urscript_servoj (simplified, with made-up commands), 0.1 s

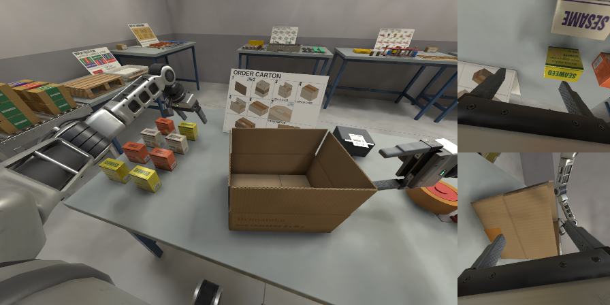R joints 49 45 -32 65 131 -106 6, 455 -234 178, -28 93 -24, -7 23 97, 110. L joints 65 42 -43 64 65 -82 2, 624 345 125, 39 -17 -91, 17 98 -11, 100. Torso joints 332. Base. Head 18 42. Camera 120 26 452, 71 23 -67, 31 -95 0
right: servoj([0.8577, 0.7786, -0.5618, 1.1279, 2.2930, -1.8549, 0.1006])
right: rq_move(0)
left: servoj([1.1326, 0.7284, -0.7444, 1.1166, 1.1305, -1.4374, 0.0350])
left: rq_move(24)
set_torso([0.332])
set_base([0.000, 0.000, 0.0000])
set_head([0.3141, 0.7325])

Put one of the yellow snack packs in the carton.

right: servoj([0.8569, 0.7775, -0.5604, 1.1267, 2.2931, -1.8553, 0.0952])
left: servoj([1.2092, 0.7112, -0.7869, 1.0106, 0.9817, -1.4360, 0.1365])
set_base([0.000, 0.000, 0.0003])
